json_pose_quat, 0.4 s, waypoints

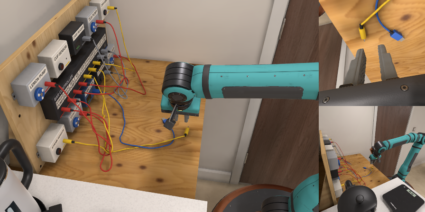R 364 -253 92, -14 -38 -91, 93 -36 0, 21. Camera 555 428 738, -13 -75 -65, -98 18 -1
{"arm": {"position": [0.364, -0.253, 0.092], "rotation": [0.117, 0.806, 0.554, -0.170], "gripper": 0.021}}

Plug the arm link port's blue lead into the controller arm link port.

{"arm": {"position": [0.341, -0.262, 0.032], "rotation": [0.099, 0.841, 0.507, -0.163]}}
